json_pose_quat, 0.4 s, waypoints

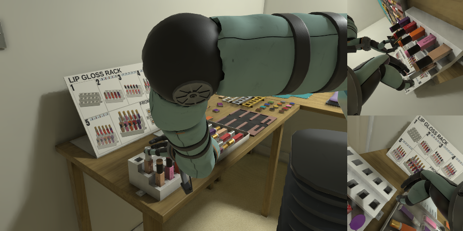R 515 -72 119, 3 16 -99, 98 -21 0, 21, tips 13 23 104, 18 56 105, 4 56 105. L 522 122 132, 94 0 -33, 0 100 -2, 21, tips 13 -22 104, 18 -56 105, 4 -56 105. Base. Camera 224 652 466, 37 -85 -37, -92 -40 0
{"right": {"position": [0.515, -0.072, 0.119], "rotation": [0.054, -0.775, -0.627, -0.065], "gripper": 0.021, "thumb": [0.013, 0.023, 0.104], "index": [0.018, 0.056, 0.105], "middle": [0.004, 0.056, 0.105]}, "left": {"position": [0.522, 0.122, 0.132], "rotation": [0.577, -0.009, 0.817, -0.009], "gripper": 0.021, "thumb": [0.013, -0.022, 0.104], "index": [0.018, -0.056, 0.105], "middle": [0.004, -0.056, 0.105]}, "base": [0.000, 0.000, 0.000]}

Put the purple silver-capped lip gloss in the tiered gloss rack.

{"right": {"position": [0.496, -0.185, 0.064], "rotation": [0.048, -0.813, -0.577, -0.061], "thumb": [0.013, 0.022, 0.104], "middle": [0.003, 0.056, 0.105]}, "left": {"position": [0.536, 0.148, 0.158], "rotation": [0.384, -0.098, 0.918, -0.006], "gripper": 0.022, "thumb": [0.013, -0.023, 0.105], "index": [0.018, -0.057, 0.105], "middle": [0.004, -0.056, 0.106]}}
